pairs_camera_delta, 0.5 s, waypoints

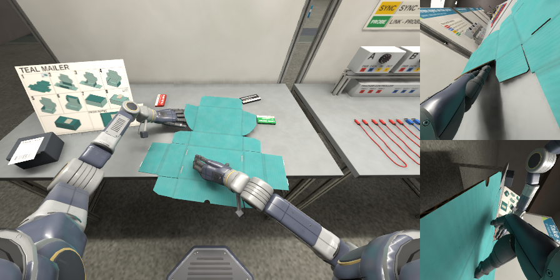R 6 99 612, -3 -27 96, -100 -3 -3, 96, tips 15 -15 122, 21 105 124, 4 107 125, -13 107 122, -28 104 102. L -175 -66 793, 18 35 92, -94 34 6, 28, tips 56 -104 75, 27 -142 99, 5 -151 104, -18 -144 97, -39 -122 87. Base. Head 0 49. Camera 1400, 0 -66 -75

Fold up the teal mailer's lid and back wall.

R: position x=+0 y=+5 z=+4 rotation rx=-0.9 ry=-0.4 rz=-0.3 grip=-5 thumb thumb_x=+10 thumb_y=+12 thumb_z=+3 index index_x=+5 index_y=+1 index_z=-1 middle middle_x=+0 middle_y=-1 middle_z=+0 ring ring_x=+0 ring_y=+0 ring_z=+0 | L: position x=+8 y=-55 z=-77 rotation rx=+4.2 ry=+12.8 rz=+8.4 grip=+1 thumb thumb_x=+0 thumb_y=+0 thumb_z=+0 index index_x=+0 index_y=-1 index_z=-2 middle middle_x=-1 middle_y=-1 middle_z=-2 ring ring_x=+0 ring_y=+0 ring_z=+0 little little_x=+0 little_y=-3 little_z=-4 | base forward=+0 left=+0 turn_left=+0.0 | head pan=-0.1 tilt=+0.0
